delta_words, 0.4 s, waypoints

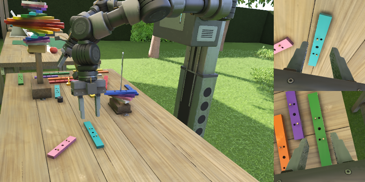R -442 364 1294, -45 87 -22, -44 0 90, 42. L -133 363 684, 11 97 -21, 89 0 46, 42. Base. Camera 427, 3 36 93, 100 -9 0

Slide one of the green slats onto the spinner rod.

R right 0 L down 46 near 1 tipnear 1 B500500500
